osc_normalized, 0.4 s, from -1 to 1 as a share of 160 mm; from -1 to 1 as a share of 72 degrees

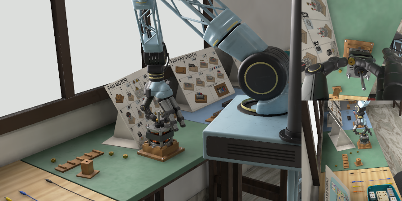R 550 -306 920, 1 0 -100, -98 20 0, 17, tips 0 -22 157, 30 98 176, 0 19 160, -30 103 173. Base. Camera -184 1257 1524, 42 -86 -29, -90 -42 -6

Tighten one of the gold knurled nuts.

[0.000, 0.000, 0.000, 0.000, 0.000, 0.000, 0.64, 0.000, -0.030, 0.000, 0.000, 0.045, -0.026, 0.000, 0.037, 0.002, 0.000, 0.037, -0.021, 0.000, 0.000, 0.000]
